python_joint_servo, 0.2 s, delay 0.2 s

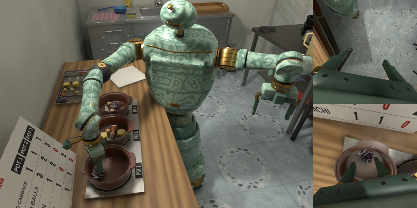R joints 106 14 -109 40 -103 93 36, 691 -201 89, 7 0 -100, -64 -77 -4, 54. L joints 135 82 -99 113 159 -141 88, 400 421 253, 0 0 -100, 0 100 0, 110. Torso joints 245. Base. Camera 1152 184 794, -77 -23 -60, -28 96 -1
right.servo_j([1.843, 0.245, -1.903, 0.693, -1.796, 1.623, 0.627])
right.gripper.move(0.054)
left.servo_j([2.353, 1.422, -1.732, 1.972, 2.771, -2.462, 1.541])
left.gripper.move(0.110)
torso.move(0.245)
base.move(0.000, 0.000, 0.000)

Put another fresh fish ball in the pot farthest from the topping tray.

right.servo_j([1.985, 0.547, -1.921, 1.173, -1.827, 1.639, 0.668])
right.gripper.move(0.049)
left.servo_j([2.352, 1.423, -1.731, 1.971, 2.771, -2.462, 1.540])
